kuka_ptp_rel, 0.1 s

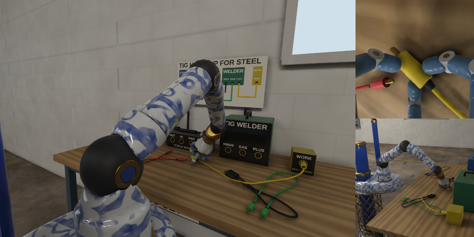R joints 21 51 16 82 33 40 86, 671 20 868, 30 49 -82, -44 -68 -58, 27, tips 0 -26 132, 17 9 132, -17 10 132. Torso joints 517. Base. Camera -186 -229 1216, 91 38 -15, 38 -92 2

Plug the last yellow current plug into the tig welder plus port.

PTP_REL {A1 0.12, A2 -0.71, A3 0.01, A4 0.45, A5 0.03, A6 0.23, A7 0.11}
GRIP(10.7)
